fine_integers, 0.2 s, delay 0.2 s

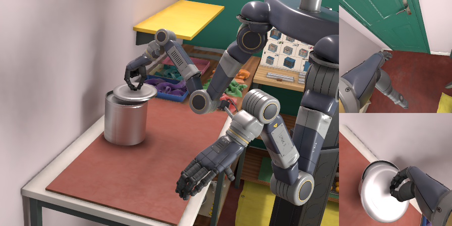R 404 -518 232, -4 2 -100, 92 -39 -4, 10, tips 15 33 124, 24 59 125, 6 57 125, -11 43 56, -22 42 51. L 456 301 301, 0 0 -100, -98 -19 0, 96, tips 15 29 113, 21 -123 113, 4 -123 114, -13 -124 111, -29 -119 91. Base. Camera 896 1106 910, -34 -84 -42, -94 33 9
40393,-51779,23197,-25896,-17137,386,1049,1520,3287,12380,2412,5937,12522,646,5735,12514,-1056,4276,5621,-2193,4205,5114,45565,30107,30146,24170,-20012,41,9600,1489,2930,11298,2111,-12267,11311,367,-12316,11397,-1251,-12357,11062,-2881,-11852,9091,0,0,0

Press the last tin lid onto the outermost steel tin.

43572,-50951,23145,-25422,-17815,375,0,1590,4271,12087,2291,5425,12353,625,5412,12360,-1079,4308,5611,-2154,4205,5111,45555,30099,30139,24167,-20010,38,9600,1438,2953,11276,2111,-12251,11319,370,-12318,11391,-1246,-12341,11065,-2924,-11983,8948,-12,-2,0
